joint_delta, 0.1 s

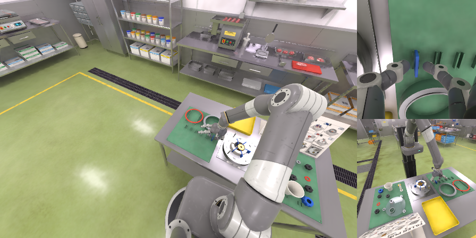R joints 8 51 23 108 -39 28 -56, 559 121 40, 1 9 -100, 10 99 9, 24, tips 0 -25 176, 30 122 160, 0 22 178, -30 125 157. Torso joints 906. Base. Camera 8 187 911, 55 25 -80, 41 -91 0

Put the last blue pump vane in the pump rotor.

R500500500500500500500490t500505500i500504496m500495500r500500501 B500500500
